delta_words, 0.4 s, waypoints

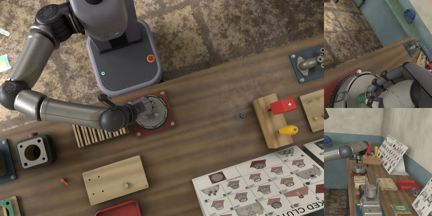R -67 1004 117, -1 100 -1, 86 1 50, 6, tips 13 31 104, 20 48 105, 5 51 106, -8 34 50. Base. Camera 1122, 0 99 11, 100 0 0

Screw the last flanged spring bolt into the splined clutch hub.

R right 1 cw 53 tipright 1 close 6t501513495i499494498m500492497r500501497 B500500500
